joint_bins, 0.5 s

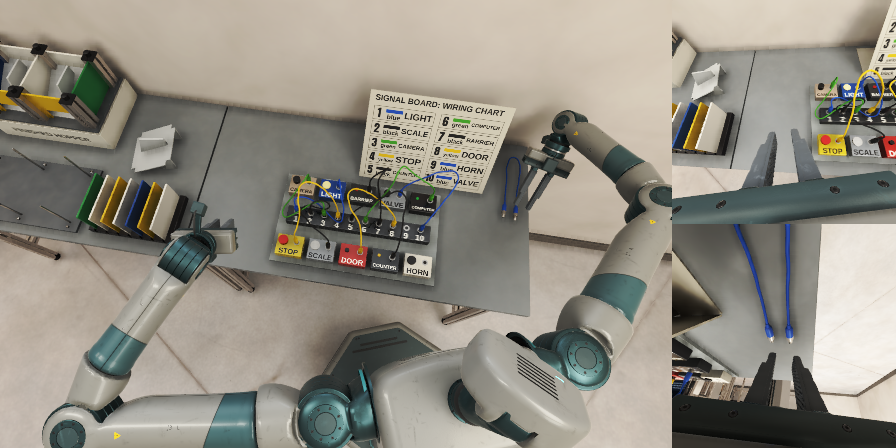R joints 88 56 -111 65 -51 104 -140, 506 -468 69, -58 42 -70, -58 -81 0, 28. L joints 104 86 -86 131 -99 74 -143, 530 420 269, 57 -10 -82, -18 -98 0, 24. Torso joints 719. Base. Camera 152 202 1157, 34 -6 -94, -19 -98 0

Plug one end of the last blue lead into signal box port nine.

127 127 129 126 129 128 128 55 128 128 128 128 128 128 128 49 128 128 128 128
